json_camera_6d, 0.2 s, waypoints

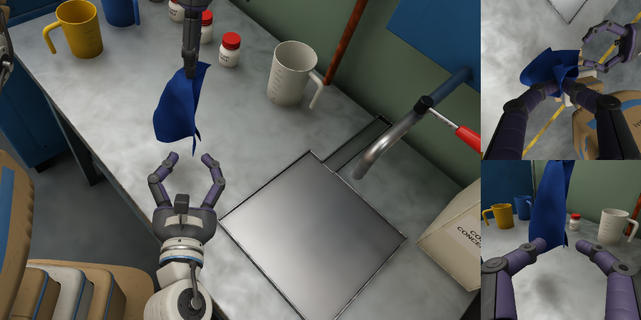R -83 2 602, -2 -80 60, 99 6 11, 36, tips 0 -26 146, 0 26 147. L -77 -145 574, -13 80 58, -1 58 -81, 0, tips 0 8 146, 0 -9 147. Camera 1490, 12 -53 -84
{"right": {"position": [-0.083, 0.002, 0.602], "rotation": [0.119, -0.595, -0.795, 0.993, 0.055, 0.107], "gripper": 0.036, "thumb": [0.000, -0.026, 0.146], "index": [0.000, 0.026, 0.147]}, "left": {"position": [-0.077, -0.145, 0.574], "rotation": [0.992, 0.110, 0.070, -0.007, 0.584, -0.812], "gripper": 0.000, "thumb": [0.000, 0.008, 0.146], "index": [0.000, -0.009, 0.147]}}

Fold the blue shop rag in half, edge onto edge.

{"right": {"position": [-0.084, -0.017, 0.612], "rotation": [0.119, -0.624, -0.772, 0.993, 0.070, 0.097], "gripper": 0.036, "thumb": [0.000, -0.026, 0.145], "index": [0.000, 0.026, 0.146]}, "left": {"position": [-0.077, -0.145, 0.574], "rotation": [0.992, 0.102, 0.072, -0.001, 0.586, -0.810], "gripper": 0.000, "thumb": [0.000, -0.025, 0.125], "index": [0.000, 0.035, 0.113]}}
